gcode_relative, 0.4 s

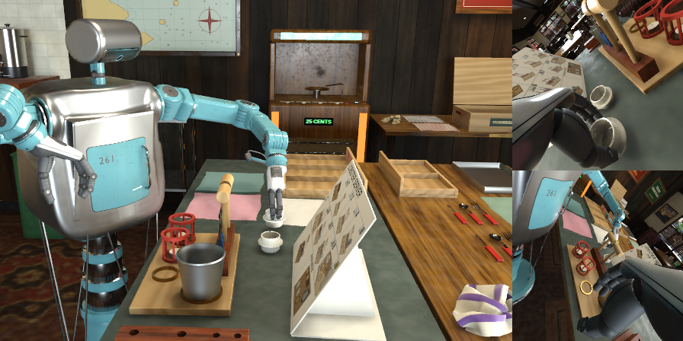R 377 -299 263, 0 0 -100, 17 99 0, 50, tips 16 14 125, 21 80 126, 4 79 125. L 472 298 70, 0 0 -100, -70 71 0, 48, tips 15 -13 124, 21 -76 125, 4 -76 125. Base. Camera 1290 -779 601, -61 74 -28, 77 64 1

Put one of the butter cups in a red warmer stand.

T1 G91 G1 X0.0 Y0.0 Z0.0 A0.0 B0.0 C0.0 S50.3
T2 G91 G1 X-5.6 Y-1.8 Z66.4 A0.0 B-0.1 C-2.0 S32.7
